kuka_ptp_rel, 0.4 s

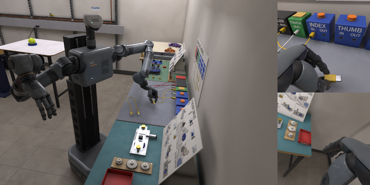R joints -19 64 60 123 83 -99 7, 369 -525 316, 0 0 -100, 100 0 0, 96, tips 17 -13 122, 29 106 123, 6 107 125, -18 107 121. L joints 52 90 -73 137 -145 75 -26, 440 256 51, 41 -29 -86, -39 -91 13, 1, tips 16 -33 123, 25 -58 124, 6 -44 67, -13 -41 59. Torso joints 618. Base. Camera 1127 -828 789, -54 70 -46, 78 63 4

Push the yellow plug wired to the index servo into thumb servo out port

R: PTP_REL {A1 -0.03, A2 -0.10, A3 0.15, A4 0.07, A5 0.03, A6 -0.08, A7 -0.04}
L: PTP_REL {A1 3.82, A2 -14.72, A3 4.61, A4 -10.21, A5 8.35, A6 22.37, A7 13.52}
L: GRIP(0.0)
L: SET_thumb({thumb_x 0.9, thumb_y -10.0, thumb_z -5.0})
L: SET_index({index_x -1.0, index_y 9.6, index_z -5.8})
L: SET_middle({middle_x 0.0, middle_y -1.1, middle_z -3.6})
L: SET_ring({ring_x 0.0, ring_y -1.0, ring_z -1.4})
